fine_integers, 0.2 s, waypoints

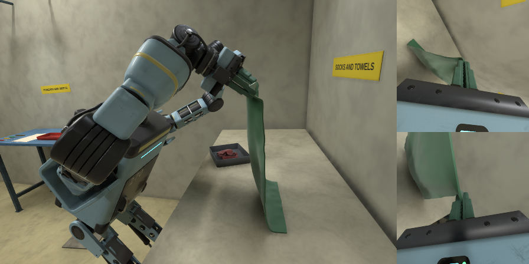R 574 -125 1268, 74 27 -61, 64 -1 77, 3. L 573 135 1285, 74 -28 -61, 39 -56 73, 3. Base. Camera 595 -671 1326, -29 92 -28, 96 28 -9
57353,-12484,126832,16547,18759,10759,272,57258,13547,128467,21810,9373,8425,265,0,0,0

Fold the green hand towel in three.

50073,-12506,119832,18988,20662,8930,42,49978,13525,121467,23357,10628,5070,0,-11,-36,2
